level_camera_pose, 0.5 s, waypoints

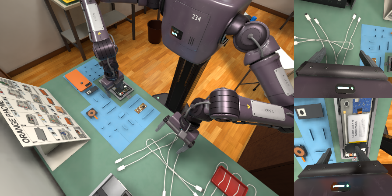R -141 682 495, 0 100 0, 68 0 73, 77. L 122 594 195, -38 91 -18, -70 -15 70, 110. Base. Camera 719, 5 83 55, 100 -6 0
R465670374500600500568500573077 L530648299462591482430485570110 B500500500

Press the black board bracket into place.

R465672374500600500569500573077 L531649299462591482431485570110
